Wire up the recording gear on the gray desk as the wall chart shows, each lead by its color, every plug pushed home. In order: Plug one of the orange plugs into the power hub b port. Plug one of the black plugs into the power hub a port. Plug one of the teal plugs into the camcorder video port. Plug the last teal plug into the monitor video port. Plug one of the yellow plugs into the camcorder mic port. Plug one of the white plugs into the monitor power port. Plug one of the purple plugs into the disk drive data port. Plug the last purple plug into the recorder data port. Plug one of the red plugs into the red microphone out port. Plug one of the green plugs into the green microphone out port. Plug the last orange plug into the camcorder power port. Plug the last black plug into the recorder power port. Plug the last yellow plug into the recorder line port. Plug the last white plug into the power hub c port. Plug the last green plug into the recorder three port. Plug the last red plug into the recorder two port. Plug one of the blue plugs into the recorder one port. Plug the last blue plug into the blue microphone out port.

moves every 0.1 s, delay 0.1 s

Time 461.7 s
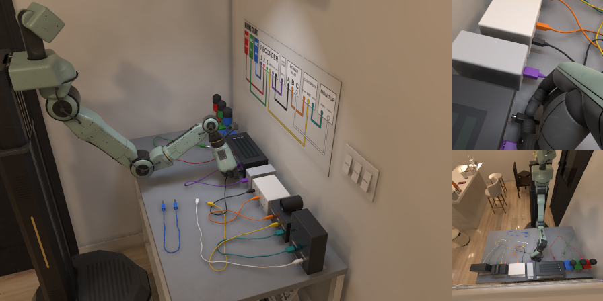C531 R508769640529587541517537409000t521542628i525568631m508554576r487551567e407747626

R501499501
R502500501
R503499501
R504499502
hold
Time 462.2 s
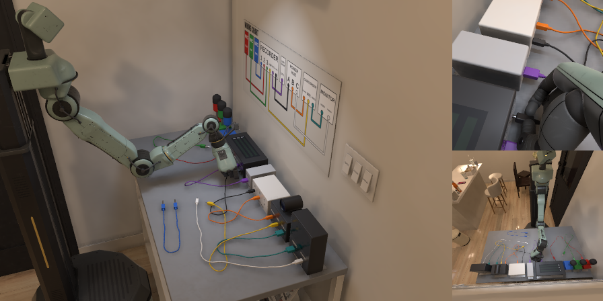C531 R508769640529587541517537409000t520542628i525568631m508554576r487551567e407747626

R504500502
R504500502
R505499502
R505499502
R505499503
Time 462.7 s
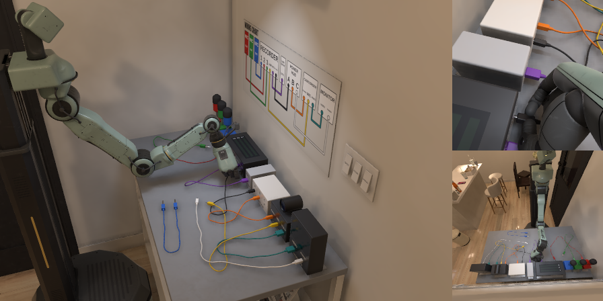C531 R509769641529587541517537409000t519543628i525568631m508554576r487551567e408746626

R506499503
hold
R505500503
R505500503
hold
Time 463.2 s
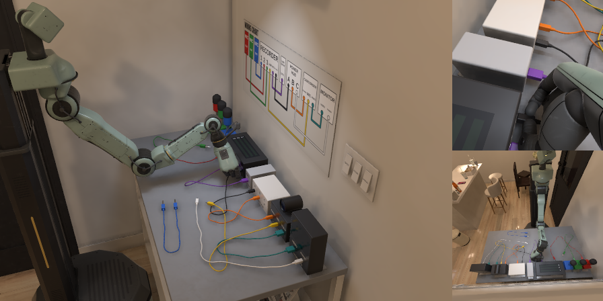C531 R510769641529587541517537409000t519543628i525568631m508554576r487551567e409746626

R506500503
hold
R501501500500500500500
Rt507516493r500501500
R501501501
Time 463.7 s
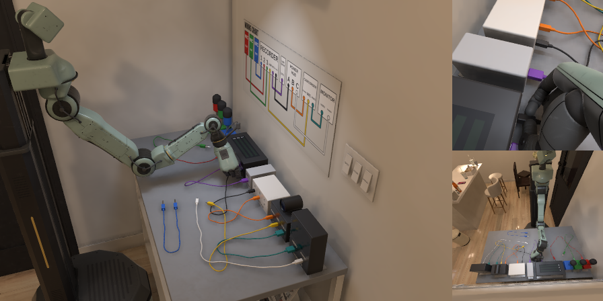C531 R510769641529587541517537409000t519543628i525568631m508554576r487551567e409746626

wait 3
R501500501
R500500501
R499500500
hold
R499500500
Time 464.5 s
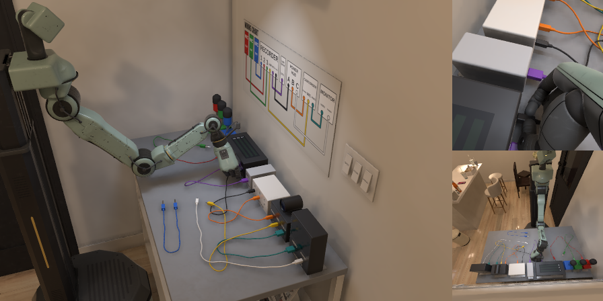C531 R510768641529587541517537409000t520543628i525568631m508554576r487552567e408746626

R498500499
hold
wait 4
Rt502509496i501491495
Rt499500500i500499500
Rt500499500i500501500
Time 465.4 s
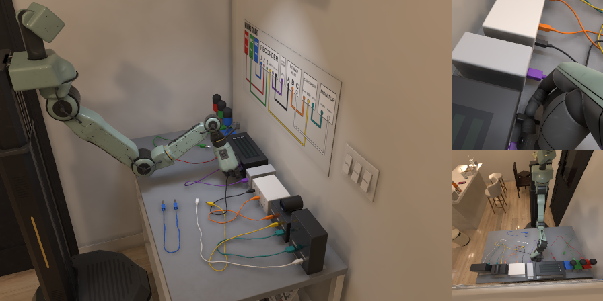C531 R510769641529587541517537409000t521543628i525568631m508554576r487552567e408746626

hold
R499500500500500499500t500499500i500501500
Rt500499500i500501500
Rt501495500i500505499m500500501r500500501
Rt501492500i499509498m500499506r500498505
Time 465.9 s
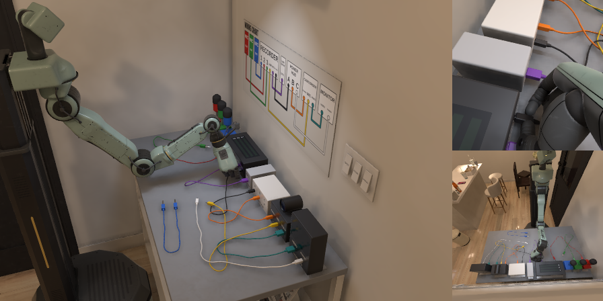C531 R509769641529587541517537409003t520540629i524570632m508554576r487552567e408746626

Rt501495500i499507499m500498509r500497508
Rt501499500i499503500m500498509r500497508
Rt501502500m500500507r500499506
Rr500500504
Ri500499500
